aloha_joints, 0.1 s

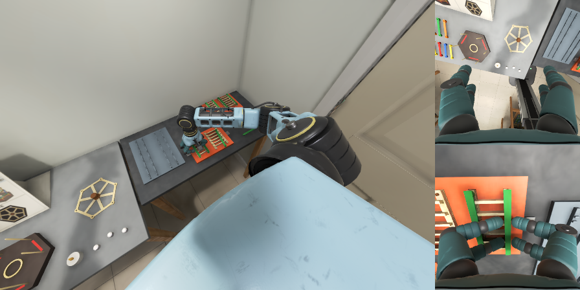R joints 33 48 -52 98 55 -86 -37, 446 -252 818, 0 0 -100, 24 97 0, 10, tips 19 -13 109, 19 13 108, -19 13 108, -19 -13 108. L joints 97 40 -70 76 -90 115 -53, 533 249 1180, 0 0 -100, 0 -100 0, 112, tips 19 66 131, 19 -66 131, -19 -66 131, -19 66 131. Torso joints 745. Base. Head -47 57. Camera 103 -51 1433, 38 -40 -84, -73 -69 0
[1.700, 0.701, -1.224, 1.331, -1.575, 2.011, -0.924, 1.00, 0.019, 0.066, 0.131, 0.019, -0.066, 0.131, -0.019, -0.066, 0.131, -0.019, 0.066, 0.131, 0.579, 0.837, -0.903, 1.717, 0.956, -1.505, -0.644, 0.09, 0.019, -0.013, 0.109, 0.019, 0.013, 0.108, -0.019, 0.013, 0.108, -0.019, -0.013, 0.108, 0.745, 0.000, 0.000, 0.000, -0.814, 0.987]

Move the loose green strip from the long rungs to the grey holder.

[1.700, 0.701, -1.224, 1.332, -1.574, 2.011, -0.923, 1.00, 0.019, 0.066, 0.131, 0.019, -0.066, 0.131, -0.019, -0.066, 0.131, -0.019, 0.066, 0.131, 0.559, 0.926, -0.860, 1.783, 1.009, -1.514, -0.645, 0.12, 0.019, -0.014, 0.109, 0.019, 0.015, 0.109, -0.019, 0.015, 0.109, -0.019, -0.015, 0.109, 0.745, 0.000, 0.000, 0.000, -0.813, 0.987]
